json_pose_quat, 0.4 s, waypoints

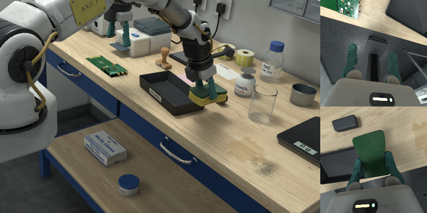R 657 -93 96, 37 -4 -93, -12 -99 0, 47. L 544 186 172, 0 0 -100, 0 -100 0, 72. Camera -154 -789 617, 59 64 -49, 77 -63 10
{"right": {"position": [0.657, -0.093, 0.096], "rotation": [0.012, 0.980, -0.058, 0.190], "gripper": 0.047}, "left": {"position": [0.544, 0.186, 0.172], "rotation": [0.000, 1.000, 0.000, 0.002], "gripper": 0.072}}

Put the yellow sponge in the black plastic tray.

{"right": {"position": [0.650, -0.010, 0.094], "rotation": [0.016, 0.979, -0.068, 0.190], "gripper": 0.046}, "left": {"position": [0.544, 0.187, 0.172], "rotation": [0.000, 1.000, 0.000, 0.003]}}
